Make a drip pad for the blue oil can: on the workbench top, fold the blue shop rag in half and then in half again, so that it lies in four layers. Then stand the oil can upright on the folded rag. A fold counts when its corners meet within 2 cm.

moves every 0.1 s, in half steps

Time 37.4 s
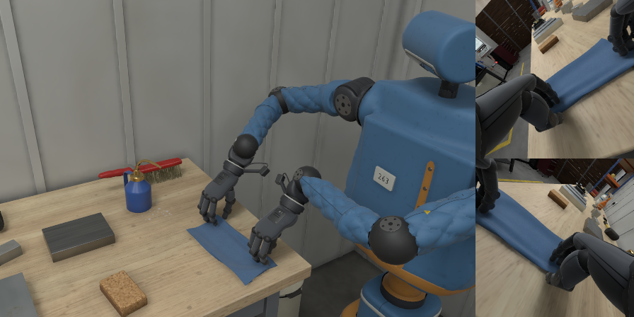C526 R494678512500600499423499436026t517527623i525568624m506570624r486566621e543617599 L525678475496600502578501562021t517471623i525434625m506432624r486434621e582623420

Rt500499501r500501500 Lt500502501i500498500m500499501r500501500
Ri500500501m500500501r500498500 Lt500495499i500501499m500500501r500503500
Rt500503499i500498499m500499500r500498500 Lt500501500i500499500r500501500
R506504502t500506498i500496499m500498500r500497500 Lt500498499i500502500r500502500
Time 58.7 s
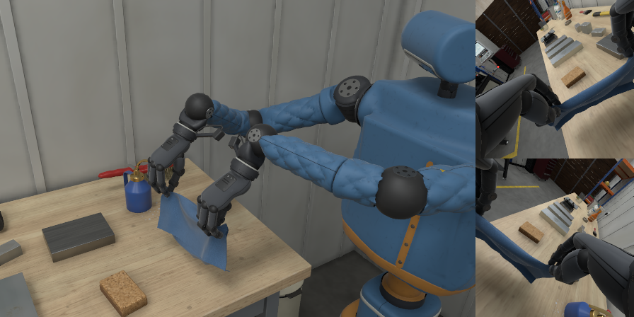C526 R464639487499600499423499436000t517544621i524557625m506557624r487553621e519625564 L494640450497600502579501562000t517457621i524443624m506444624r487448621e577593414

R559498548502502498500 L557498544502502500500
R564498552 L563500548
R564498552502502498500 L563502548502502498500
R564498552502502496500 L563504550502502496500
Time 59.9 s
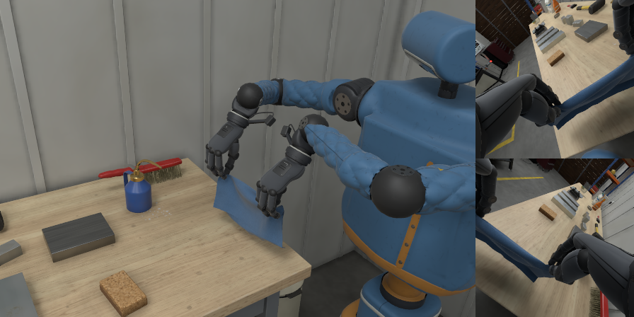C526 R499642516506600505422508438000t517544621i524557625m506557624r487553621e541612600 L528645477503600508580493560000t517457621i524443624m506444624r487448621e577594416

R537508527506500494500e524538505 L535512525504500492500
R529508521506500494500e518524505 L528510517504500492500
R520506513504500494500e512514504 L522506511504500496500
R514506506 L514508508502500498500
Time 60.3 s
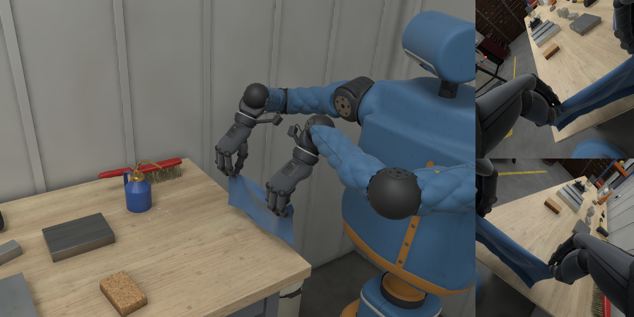C526 R505644521511599508422513439000t517544621i524557625m506557624r487553621e545619601 L534648482507599511579487560000t517457621i524443624m506444624r487448621e577596417

R506512502502500498500 L506514502
R496522496 L498522496
R488532488 L490530488
R482538483 L482536483502502500500e504534492
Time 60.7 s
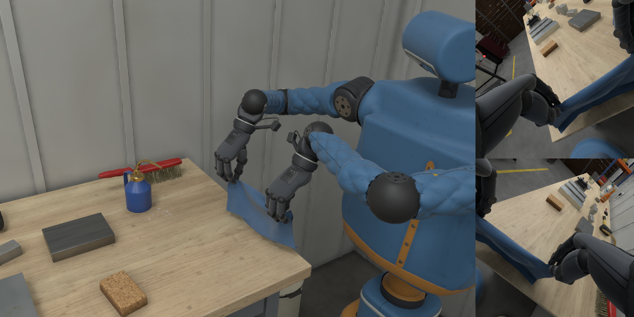C526 R504650520512599509422515439000t517544621i524557625m506557624r487553621e545619601 L534653482508599511579487560000t517457621i524443624m506444624r487448621e577599417

R475540477502498498500 L477538479502500498500e506536490
R467538473504500496500e461490475 L473536475504500496500
R461536471504502496500e465538457 L469532473504500494500
R461538467504500494500 L467532473506500494500
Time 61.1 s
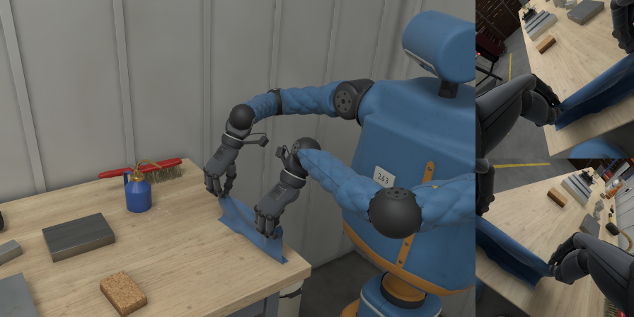C526 R496659514515598512423519439000t517544621i524557625m506557624r487553621e538620595 L527662477512598514579482559000t517457621i524443624m506444624r487448621e578605415

R461540465504500494500 L465530471506500494500e506528494
R459538463504500494500 L465530469506500494500e506528496
R461536465504500494500 L467530469506500494500e504520500
R463532467504500494500 L467528471504500494500
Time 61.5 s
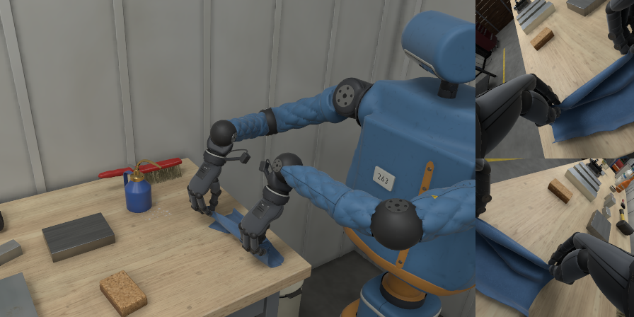C526 R487669507521597516424526440000t517544621i524557625m506557624r487553621e532631581 L519669470517597518578475558000t517457621i524443624m506444623r487448621e579610414

R469524473504500496500 L471520477504500496500
R479514481i499490496 L480514483504500498500
R490504490502500500500t501503499i500495498m500501500r500504500 L492504490t501496498i500504498m500499500r500495501
Rt500489502i501505500m500508501r499508500 L500498496500500500500t500510501i501494500m500492501r499492500
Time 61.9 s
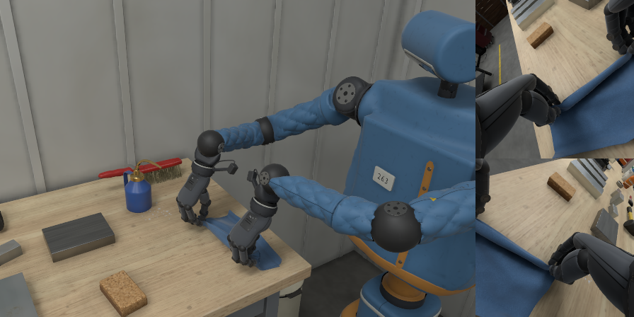C526 R481673502523596518425530441000t517544621i524558625m506557624r487554621e529634573 L514673467520596521577472557000t517457621i524443624m506443624r487446621e579612415

Rt500481502i501511500m500512501r499512500 Lt500518502i501488500m500488501r499488500
Rt500480502i501512500 Lt500519503i501487501m500489501
Rt500489501m500506500r499509500 Lt500511501i501493500r499491500
Ri500503500 Li500498500m500498500
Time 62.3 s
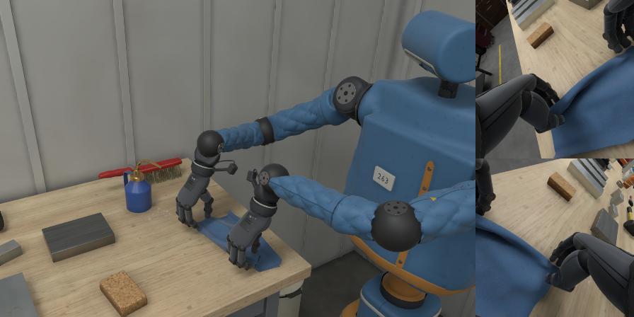C526 R481673502523596518425529441028t517525623i526569624m506569625r486566621e529635573 L514673466520596520577472557028t517475624i526430624m506431625r486434621e579612415

Lt500501500
hold
hold
R496496494498500500500 L492496492
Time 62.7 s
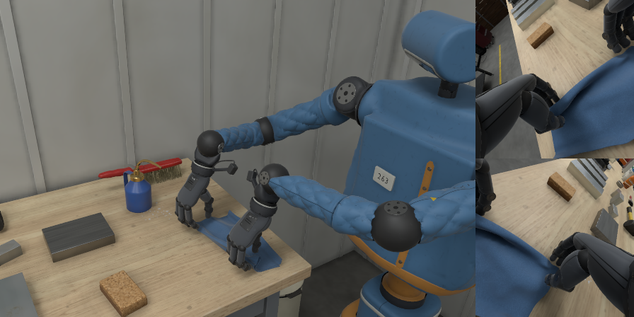C526 R481673502523596518425529441029t517524624i526570624m506570624r485570621e529634573 L513673466520596520577472557029t517476624i526430624m506431625r485431621e579612415

R486496488 L478494483500498500500
R479488479498500502500 L469486475
R477474477498500504500t500498500i500502500m500502500r500502500 L465474469498500504500t500502500i500498500m500498500r500498500
R484452486492500514500 L475452477492500514500
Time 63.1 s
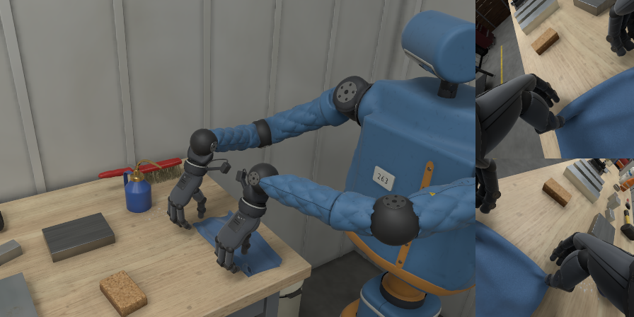C526 R476669498521597516424526440031t517523624i526571624m506571624r485571621e526635568 L506669460518597519577474558031t517477624i526429624m506430625r485430621e579609416

R500438498485500522500t500498500m500502500r500502500 L496436492485500520500t500502500i500498500m500498500r500497500
R535452527485500520500t500498500i500501500 L540452517485500518500
R566480552490500514500i500501500m500501500r500501500 L575480538488500514500t500501500i500499500m500498500e505498482
R572496556492500510500r500501500e549444603 L581496542492500512500t500501500m500499500
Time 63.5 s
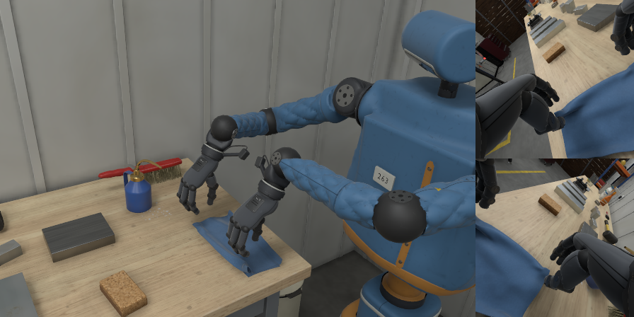C526 R484662505507600506422509438035t517521624i526572624m506572624r485572621e532630583 L515661465505599509580491560034t517478624i526428624m506428625r485427621e579604412

R563500550494500508500e535406595 L571502538494500508500e504518500
R553502544496502506500t500499500i500501500m500501500r500501500e524368579 L563506532494500506500t500501500i500499500m500499500r500499500e504532508
R545506533496502506500e510348552 L553508528496500506500e504530510
R541510527496500504500 L545512523496500504500e502520512
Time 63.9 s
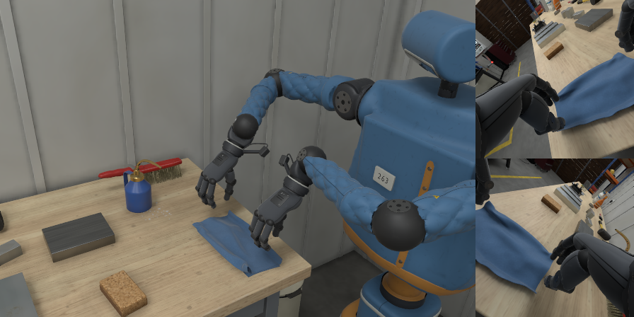C526 R495663514502600502421503439036t517521624i526573624m506573625r485573621e538602600 L527663472499600505580498560036t517479624i526427624m506427625r485427621e579609412

R537512525496498504500 L541514519496500504500
R533514523496498504500 L538514517496500504500
R529510521496500502500 L532512517498500504500
R518504513 L520506511
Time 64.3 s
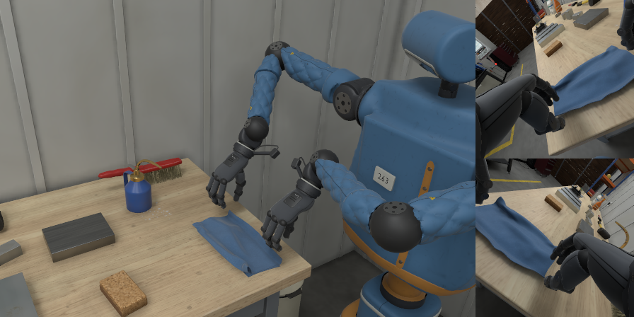C526 R501666518500600499422499438036t517521624i526573624m506573625r485573621e538580599 L534666476496600503580501560036t517479624i526427624m506426625r485427621e579612415

R508500504 L508500502
hold
hold
R516506494500508502500t500503500i500498500m500497500r500497500 L502506486498506500500t500497500i500502500m500503500r500503500e506516486
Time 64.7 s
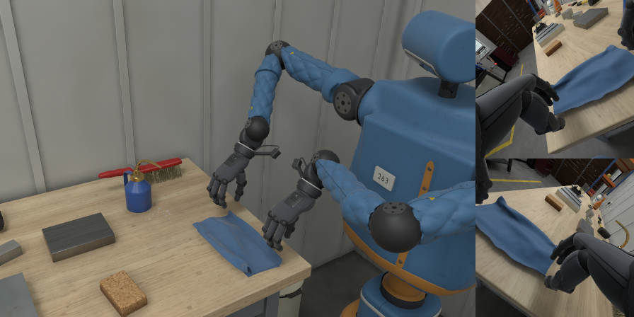C526 R502667518499600500421499439036t517521624i526573624m506573625r485573621e538579600 L534667476496600503580501560036t517479624i526427624m506427625r485427621e580612415

R526514491500514502500t500506500i499492500m500495500r500495500 L501516476498512500500t500495500i499507500m500505500r500505500e515530472
R520518493i499491500m500495500r500495500 L503522482500510500500t500495500i499509500m500505500e515532480
R508522498t500505500i500496500m500495500r500495500 L502522494t500496500i500504500m500505500r500505500e512530494
R504520500t500504500i500497500m500495500r500495500 L502518500t500496500i500504500m500505500r500505500e508526502
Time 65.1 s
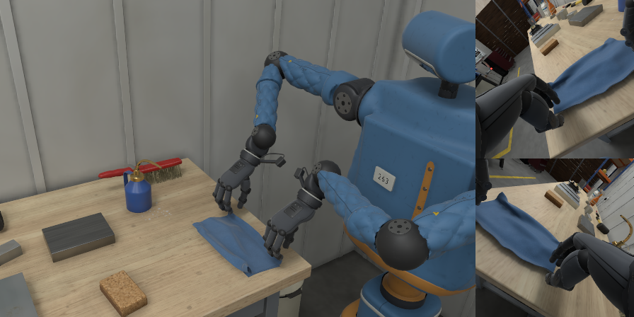C526 R505672517499600499418499443023t517527624i525565625m506567625r486567621e538588601 L534672473497600502583501555023t517474624i525434624m506433625r486433621e582619411

R502512500t500500499i500499500m500499500 L502512500m500504500r500504500e506520504
R502504500t501505498i500495499m500499499 Lt500499500i500501500m500501500e504512502
Rt500501500i500499500m500498500 Lt501493498i500504499m500503499r500501500
Rt500504500i500498500m500498500 Lt500499500i500501500m500501500
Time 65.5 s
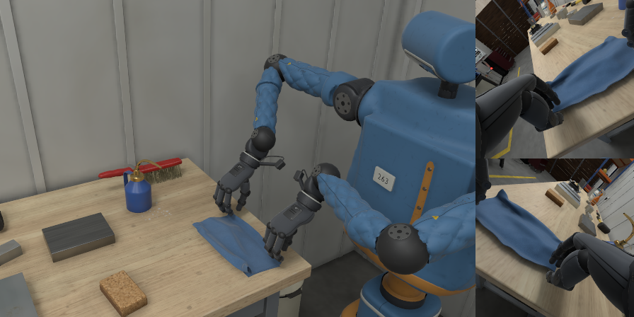C526 R505673517499600499418499443017t517530623i525562624m506564624r486564621e538590601 L534673473497600502583501555015t517469623i525438624m506437624r486436621e583622411

Rt501509498i500496499m500497499 Lt501493498i500504499m500503499
R504500500t502517495i499490497m500495498 L502500500t500502501i500498501m500500501
R504510500t500497501i500502500m500500501 L502512500
R504522500t499491503 L504524500m500499500
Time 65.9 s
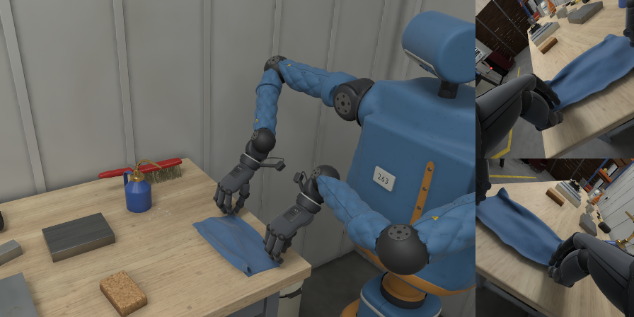C526 R505675517499600499418499443007t518537622i525559623m506562624r486564621e538592601 L534676473497600502583501555016t517469623i525437625m506437625r486436621e584622411

R504522500i501507502 L504522500e508520504
R504516500500502500500m500501500 L502516498e510522502
L502508498
R504504500
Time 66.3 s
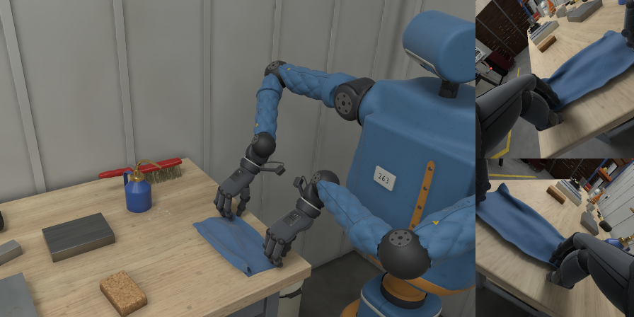C526 R505678517499600499418499443016t517531623i525563625m506563624r486564621e539596601 L534678473496600502583502555016t517470624i525437625m506437624r486436621e585626412

R502504500 Lm500499501
Rm500501500
Lt499500500i500499500
R502502500500498500500 Lm500498501
R502500500 L504502498502498498500
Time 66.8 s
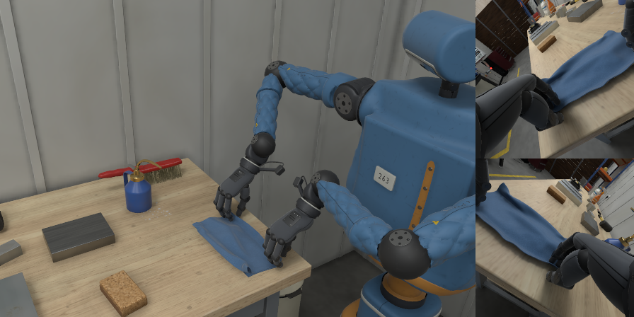C526 R505678517499600499418499443017t517531624i525563625m506563624r486564621e539596601 L534678473496600502583502555016t517470624i525437625m506438624r486436621e585626412

Rt500499500
R504498500t500502500i500498500m500498500r500497500 L504500498500500498500t500497500i500502500m500501501r500503500
R504498500502500500500t500503499i500499500m500499500r501494500 Lt501496499m500500501r501506500
Rt500507498i500497499 L504502500t500498500m500501500r500502500
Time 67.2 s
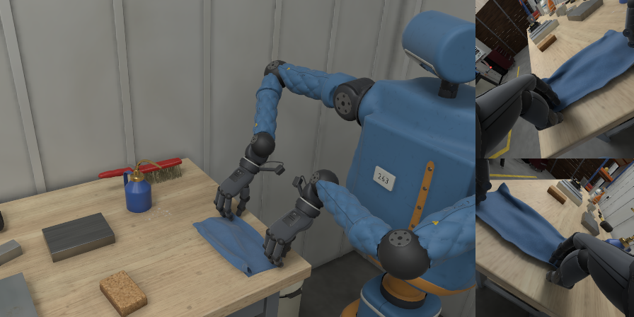C526 R505678517500600500418500443015t517531623i525562625m506562624r486561621e539596601 L534678472497600503583501556013t517468623i525438625m506438624r486439621e585626412

R504498500500500500500i500497499m500499500 Lt500497500r500505500
R504500500 Lt501495499i500503499m500501500
Rt500497502i500500501r500503500 L506500500t501494498
Rt500497501i500501500r500499500 Li500503499m500502500r500502500
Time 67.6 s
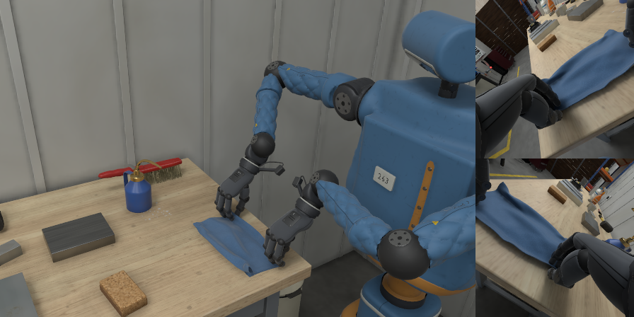C526 R505678517500600500418500443008t517536622i525560624m506561624r486559621e539596601 L534678473497600503583501556006t517463622i525440624m506440624r487443621e585626412

Rt501502500i500499500m500499500r500498500
Rt500498501i500501501m500499501r500501500 L502502500
Rr500503500
hold
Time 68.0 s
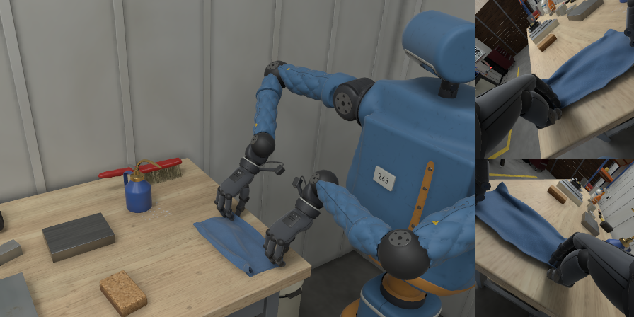C526 R505678517499600500418499443010t517534623i525560625m506560625r486560621e539596601 L534678472497600503583501556002t518461621i525442623m506442623r487444621e585626412

Rt500498500
Rt500501500i500498500m500498500r500498500
Rt500504499i500498499r501493500
Rt500506498i500497499m500499499
Rt501507498i500497499m500499499
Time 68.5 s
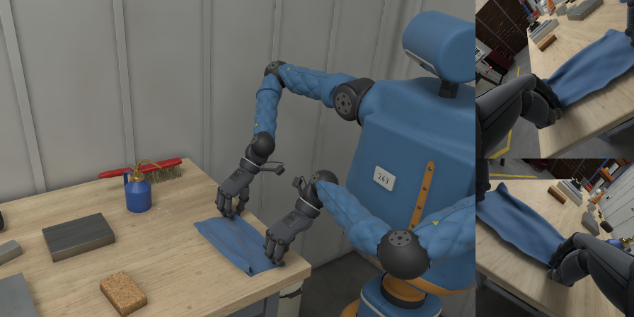C526 R505678517500600500418500443005t517537623i524558624m506558624r487555621e539596601 L534678472497600502583501556002t518461621i525442623m506442623r487444621e585626412

hold
hold
Rt500501500 L504500500
hold
hold
R502500500
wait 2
Rt500502499 Lt500499500i500501500
Rt501508498i500496499m500498500 Lt500494498i500504499m500501500
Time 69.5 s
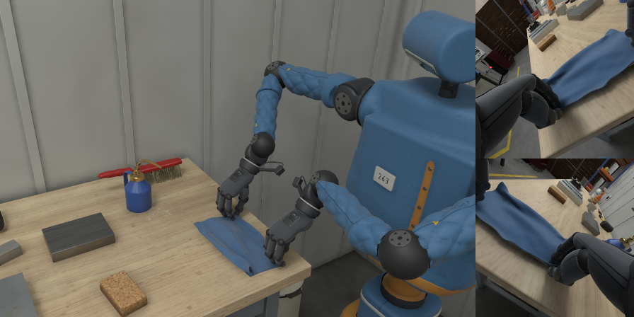C526 R505678517500600500418500443000t517541622i524556624m506557623r487554621e539596601 L534678472497600503583501556001t518460621i524443623m506442623r487444621e585626412

Rt502514495i499492497m500496499 Lt501488496i499507498m500503499
Rr500499500 Lt501488496
Rt502514495i499491497m500497499 L504502500i499507498r500501500
Rr500499500 Lm500503499
Rr500499500 Lt502490496r500501500
Rt502514494i499490496m500497499r500499500 Li499508497r500501500
Rr500499500
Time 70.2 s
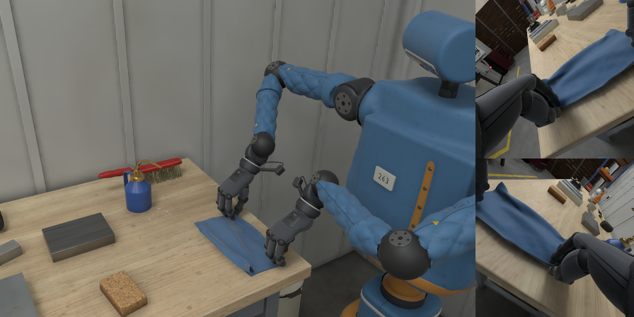C526 R505678517500600500418500443000t517543622i524556624m506555623r487552621e539596601 L534678473497600503583501556000t517457621i524443624m506444623r487446621e585626412

Rr500499500 L502500500
R500488500 L500488498
R498472498 L498472496
R490458492 L492458492500500502500t502489496
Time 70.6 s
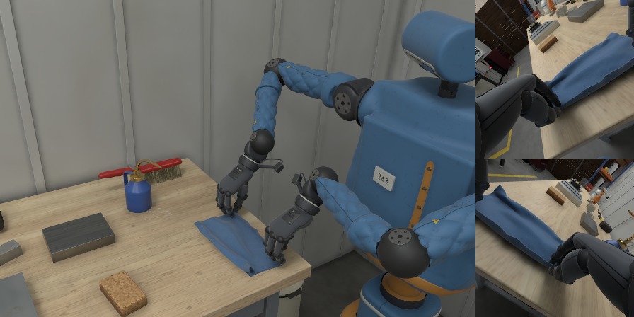C526 R504675517500600500418500443000t517543622i524556624m506554623r487551621e538594601 L533675472497600503583501556000t517457621i524443624m506444623r487446621e584624411

R484452488 L486452486
R478452485 L483452481502500502500r500501500
R474454483 L477454479i499509497m500503500
R469454479 L469456475502500502500
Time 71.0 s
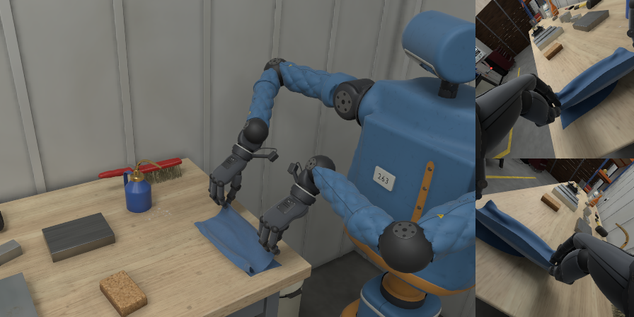C526 R498665513500600500418500443000t517543622i524556624m506554623r487551621e538594601 L528665468496600504583501556000t517456621i524443624m506444623r487447621e583618408

R461454475 L463456471e493458482
R453458469 L457456467502500502500t502488496i499510497m500503499r500501500e493454482
R449462464 L451458463502500504500
R445464460 L445464458504500504500t502488495
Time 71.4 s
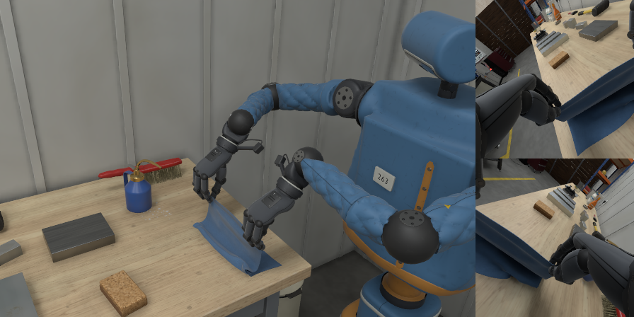C526 R487656506500600500418500443000t517543622i524556624m506554623r487551621e535612595 L517656460494600505583502556000t517456622i524443625m506445624r487448621e582610404

R445468458 L445468456t502487495i499511496m500504499r500501500
R453474463 L453476463502500502500
R463480471 L463482471502500504500r500501500e498472494
R478486483 L478488483t502486494m500504498r500501500e498472496
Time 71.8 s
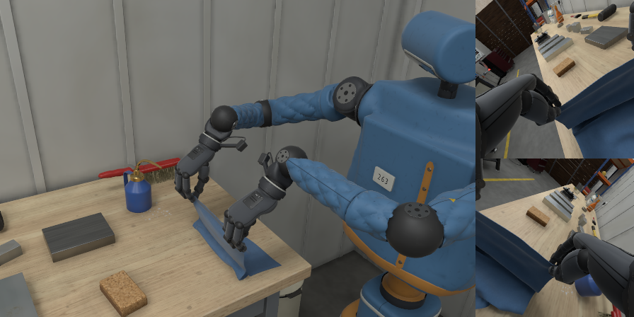C526 R477651498500600500418500443000t517543622i524556624m506554623r487551621e528623582 L506651453493599507583502556000t517456622i524443625m506446624r487449621e582604402

Li499512496r500501500
hold
hold
hold
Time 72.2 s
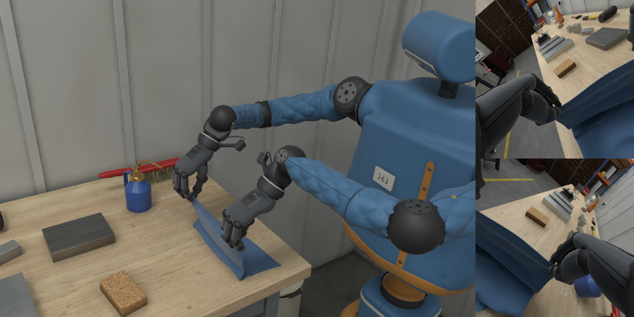C526 R476651498500600500418500443000t517543622i524556624m506554623r487551621e527623581 L506651453492599507583502556000t517456622i524444625m506446624r487449621e581603402

Lm500504498
hold
hold
hold
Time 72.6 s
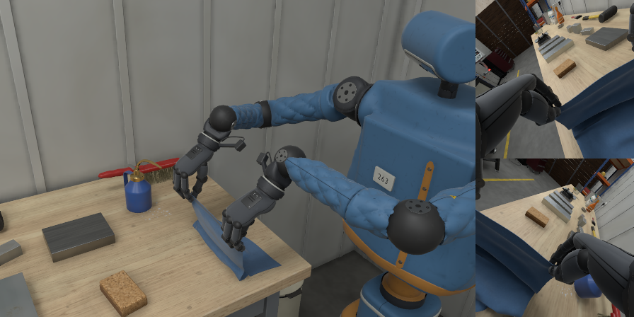C526 R476651498500600500418500443000t517543622i524556624m506554623r487551621e527623581 L506651453492599507583502556000t517456622i524444625m506446624r487449621e582603402

hold
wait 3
R502482500 L502480498
R500464498 L500462496
R498446498 L500448496
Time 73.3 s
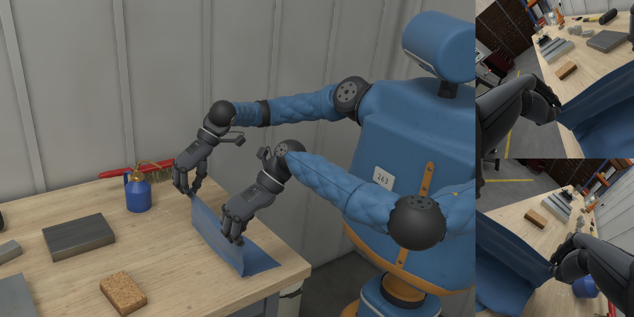C526 R476646498500600500418500443000t517543622i524556624m506554623r487551621e527622581 L506646453492599507583502556000t517456622i524444625m506446624r487449621e581600402

R498438498498502502500 L500438496
R500434500 L502432498e496450504
R502434500500500500500 L504432498e500444500
R504432500 L504434498e500446504
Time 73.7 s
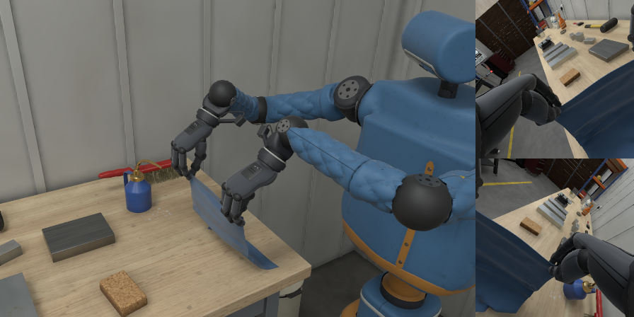C526 R475632498499600499418499443000t517543622i524556624m506554623r487551621e523619578 L505632452492599507583502556000t517456622i524444625m506446624r487449621e581590402

R504434502 L504434498e502442506
R506434502 L508434502e504448506
R510434504e488488488 L510434504e506448508
R512434506e484476484 L514434504e508444508
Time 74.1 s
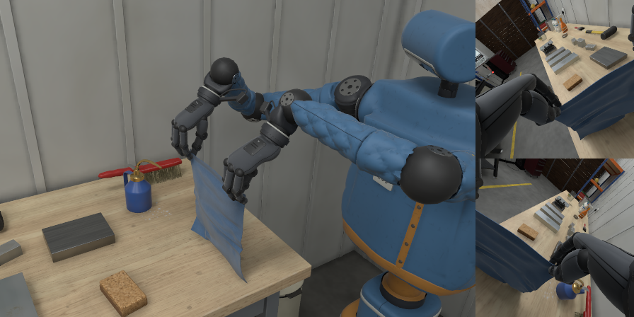C526 R476618499499600499418499443000t517543622i524556624m506554623r487551621e519615574 L506618453492599507583502556000t517456622i524444625m506446624r487449621e582578403

R514436506 L514436504e508450510
R514446506 L514446504e508458510
R512458504 L512458504e508462510
R508476504 L508478502e506476506
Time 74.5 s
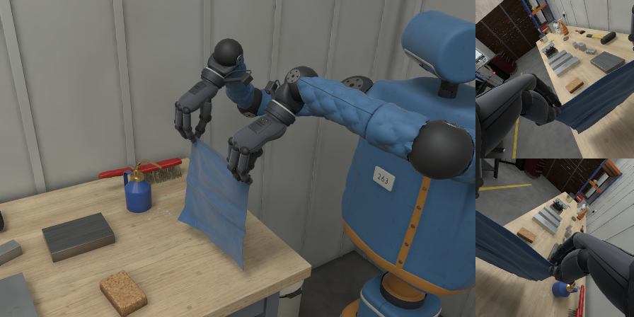C526 R478607500499600499418499443000t517543622i524556624m506554623r487551621e517610571 L508607454492599507583502556000t517456622i524444625m506446624r487449621e584567404

hold
R502498500 L504498498
hold
hold
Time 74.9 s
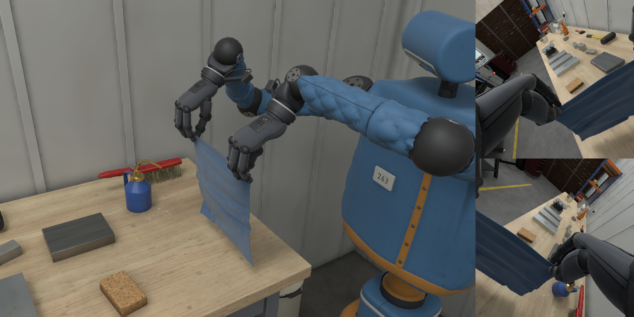C526 R478608500499600499418499443000t517543622i524556624m506554623r487551621e517609571 L508607454492599507583502556000t517456622i524444625m506446624r487449621e585566405

hold
hold
hold
hold
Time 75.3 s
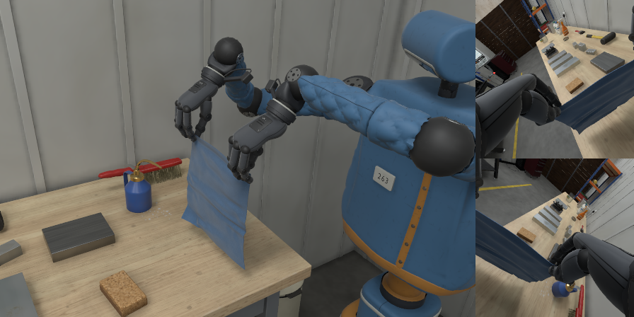C526 R478607500499600499418499443000t517543622i524556624m506554623r487551621e517609571 L508607454492599507583502556000t517456622i524444625m506446624r487449621e585566405

hold
hold
hold
hold
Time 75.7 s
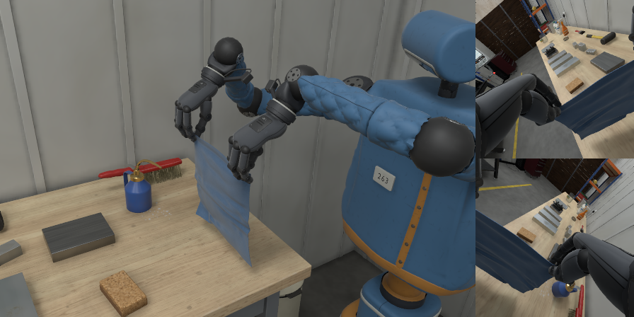C526 R478607500499600499418499443000t517543622i524556624m506554623r487551621e517609571 L508607454492599507583502556000t517456622i524444625m506446624r487449621e585566405

hold
hold
hold
hold
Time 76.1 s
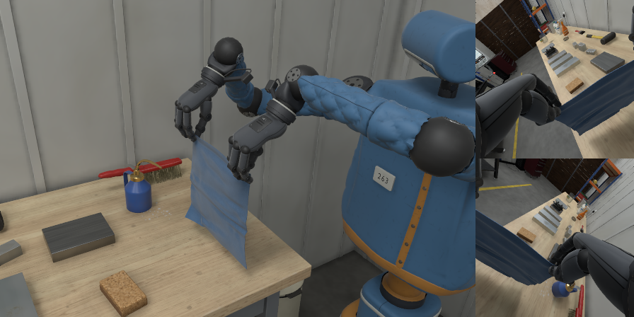C526 R478608500499600499418499443000t517543622i524556624m506554623r487551621e517609571 L508607454492599507583502556000t517456622i524444625m506446624r487449621e585566405

hold
hold
hold
hold
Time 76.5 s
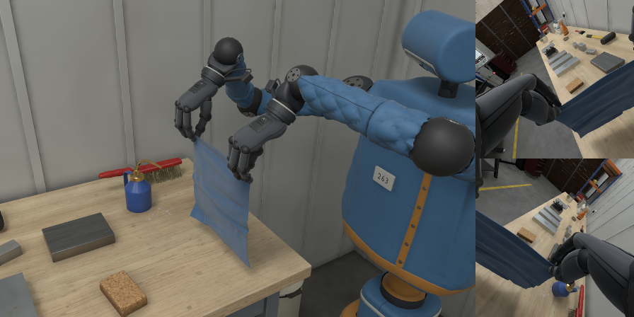C526 R478608500499600499418499443000t517543622i524556624m506554623r487551621e517609571 L508607454492599507583502556000t517456622i524444625m506446624r487449621e585566405

hold
hold
hold
hold
